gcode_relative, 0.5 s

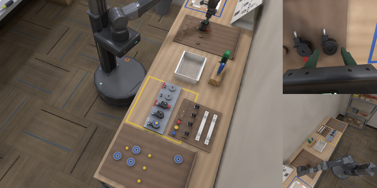R 491 625 835, 0 0 -100, -28 96 0, 61. Base. Camera 1027 -906 2189, -32 39 -86, 77 64 0

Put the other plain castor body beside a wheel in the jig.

G91 G1 X-0.6 Y-0.3 Z-20.6 A-0.2 B0.2 C-0.4 S60.9
